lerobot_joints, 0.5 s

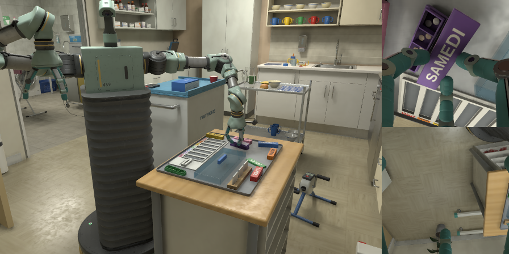R joints 104 53 -71 121 -123 143 107, 374 -253 392, 0 0 -100, 0 100 0, 142, tips 0 -82 147, 71 41 147, -71 41 147. L joints 60 90 -93 104 -126 79 -8, 270 572 54, -12 11 -99, 99 -7 -13, 34, tips 0 23 145, 25 -15 146, -20 -10 145. Torso joints 370. Base. Camera 1453 -160 584, -88 35 -31, 37 93 0
{"right_j1.pos": 103.6, "right_j2.pos": 53.2, "right_j3.pos": -71.0, "right_j4.pos": 121.2, "right_j5.pos": -122.6, "right_j6.pos": 143.1, "right_j7.pos": 107.4, "right_grip.pos": 100, "right_thumb_x.pos": 0.0, "right_thumb_y.pos": -81.8, "right_thumb_z.pos": 146.7, "right_index_x.pos": 70.7, "right_index_y.pos": 40.8, "right_index_z.pos": 146.7, "right_middle_x.pos": -70.7, "right_middle_y.pos": 40.8, "right_middle_z.pos": 146.7, "left_j1.pos": 60.1, "left_j2.pos": 90.4, "left_j3.pos": -93.2, "left_j4.pos": 104.4, "left_j5.pos": -126.0, "left_j6.pos": 78.6, "left_j7.pos": -8.0, "left_grip.pos": 24, "left_thumb_x.pos": 0.0, "left_thumb_y.pos": 22.7, "left_thumb_z.pos": 145.0, "left_index_x.pos": 25.4, "left_index_y.pos": -15.1, "left_index_z.pos": 146.5, "left_middle_x.pos": -20.3, "left_middle_y.pos": -9.5, "left_middle_z.pos": 144.7, "t1.pos": 370.4, "forward.pos": 0.0, "left.pos": 0.0, "turn_left.pos": 0.0}

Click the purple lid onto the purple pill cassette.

{"right_j1.pos": 103.6, "right_j2.pos": 53.2, "right_j3.pos": -71.0, "right_j4.pos": 121.3, "right_j5.pos": -122.6, "right_j6.pos": 143.1, "right_j7.pos": 107.5, "right_grip.pos": 100, "right_thumb_x.pos": 0.0, "right_thumb_y.pos": -81.8, "right_thumb_z.pos": 146.7, "right_index_x.pos": 70.7, "right_index_y.pos": 40.8, "right_index_z.pos": 146.8, "right_middle_x.pos": -70.7, "right_middle_y.pos": 40.8, "right_middle_z.pos": 146.8, "left_j1.pos": 59.1, "left_j2.pos": 91.9, "left_j3.pos": -93.9, "left_j4.pos": 104.8, "left_j5.pos": -126.7, "left_j6.pos": 76.9, "left_j7.pos": -9.0, "left_grip.pos": 14, "left_thumb_x.pos": 0.0, "left_thumb_y.pos": 18.2, "left_thumb_z.pos": 143.3, "left_index_x.pos": 14.4, "left_index_y.pos": -7.0, "left_index_z.pos": 142.5, "left_middle_x.pos": -13.4, "left_middle_y.pos": -9.7, "left_middle_z.pos": 142.8, "t1.pos": 370.4, "forward.pos": 0.0, "left.pos": 0.0, "turn_left.pos": 0.0}
